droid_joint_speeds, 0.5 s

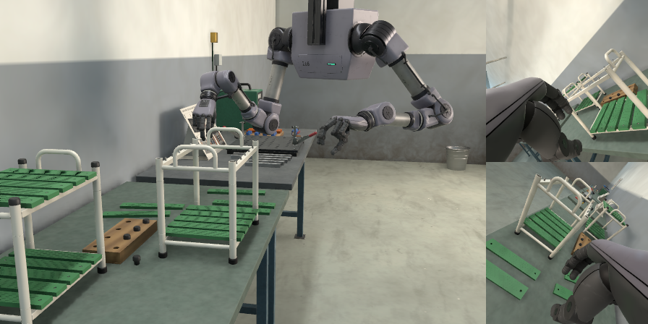R joints 6 6 128 26 -100 -22, 448 -229 249, 1 0 -100, 82 57 1, 50, tips 15 14 124, 23 79 125, 5 79 125, -11 40 66, -27 37 59. L joints -36 27 136 7 -21 12, 393 282 272, 62 -11 -78, -74 24 -63, 43, tips 15 -18 124, 23 -76 126, 5 -75 126, -11 -40 66, -27 -38 60. Torso joints 598. Base. Camera 1646 1211 556, -68 -71 -21, -72 69 0

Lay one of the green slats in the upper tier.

[0.00, 0.03, 0.00, 0.02, 0.00, 0.01, 0.48, 0.000, 0.000, 0.000, 0.000, 0.000, 0.000, 0.000, 0.000, 0.000, 0.000, 0.000, 0.000, 0.000, 0.000, 0.000, 0.02, -0.04, 0.01, 0.06, -0.03, -0.08, 0.56, 0.000, 0.000, 0.000, 0.000, 0.000, 0.000, 0.000, 0.000, 0.000, 0.000, 0.000, 0.000, 0.000, 0.000, 0.000, 0.000, -0.105, 0.261, -0.015]
